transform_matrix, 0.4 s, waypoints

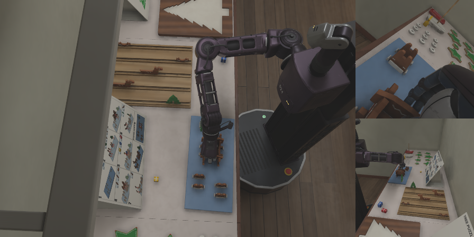R 446 100 76, -2 4 -100, 37 93 3, 12, tips 13 27 104, 20 51 105, 5 51 105, -9 36 47, -18 35 43. Base. Camera 705 425 1485, -12 -35 -93, -95 30 0
matrix: -0.929 0.369 -0.021 0.446 0.368 0.929 0.036 0.100 0.033 0.026 -0.999 0.076; gripper: 0.012; thumb: 0.013 0.027 0.104; index: 0.020 0.051 0.105; middle: 0.005 0.051 0.105; ring: -0.009 0.036 0.047; little: -0.018 0.035 0.043
base: 0.000 0.000 0.000

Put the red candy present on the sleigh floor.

matrix: -0.929 0.369 -0.020 0.445 0.368 0.929 0.037 0.100 0.033 0.027 -0.999 0.083; gripper: 0.019; thumb: 0.013 0.024 0.105; index: 0.020 0.056 0.105; middle: 0.005 0.054 0.105; ring: -0.009 0.034 0.053; little: -0.018 0.034 0.048
